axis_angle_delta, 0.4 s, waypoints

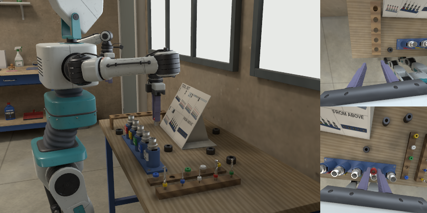R 394 -140 192, -1 -1 -100, -18 -98 1, 25. L 350 409 293, 0 0 -100, -2 -100 0, 54. Base. Camera -201 -1365 580, 44 87 -24, 89 -45 -1

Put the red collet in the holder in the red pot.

right position: -0.1 14.3 2.3; rotation: 0.83 -0.53 0.17 0.4; gripper: 0.0
left position: 0.0 0.0 0.0; rotation: -0.84 -0.54 -0.06 0.1
base: 0.0 0.0 0.0
